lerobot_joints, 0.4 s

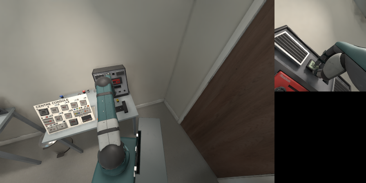R joints 72 62 87 -79 0, 312 -716 323, 30 -91 -29, 9 -27 96, 10, tips 15 32 124, 21 59 125, 4 57 125. Torso joints 707. Base. Head -86 45. Camera -57 95 902, 4 -71 -70, -100 -6 0
{"j1.pos": 71.7, "j2.pos": 61.7, "j3.pos": 87.5, "j4.pos": -79.4, "j5.pos": 0.0, "grip.pos": 11, "thumb_x.pos": 15.1, "thumb_y.pos": 32.5, "thumb_z.pos": 124.2, "index_x.pos": 20.9, "index_y.pos": 58.6, "index_z.pos": 125.2, "middle_x.pos": 3.9, "middle_y.pos": 56.5, "middle_z.pos": 124.8, "t1.pos": 707.1, "forward.pos": 0.0, "left.pos": 0.0, "turn_left.pos": 0.0, "pan.pos": -86.5, "tilt.pos": 44.5}

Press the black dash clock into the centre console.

{"j1.pos": 71.6, "j2.pos": 62.9, "j3.pos": 85.3, "j4.pos": -77.8, "j5.pos": -0.1, "grip.pos": 0, "thumb_x.pos": 15.7, "thumb_y.pos": 44.1, "thumb_z.pos": 121.7, "index_x.pos": 20.6, "index_y.pos": 51.0, "index_z.pos": 123.2, "middle_x.pos": 3.9, "middle_y.pos": 53.1, "middle_z.pos": 124.3, "t1.pos": 706.7, "forward.pos": 0.0, "left.pos": 0.0, "turn_left.pos": 0.0, "pan.pos": -86.4, "tilt.pos": 44.5}
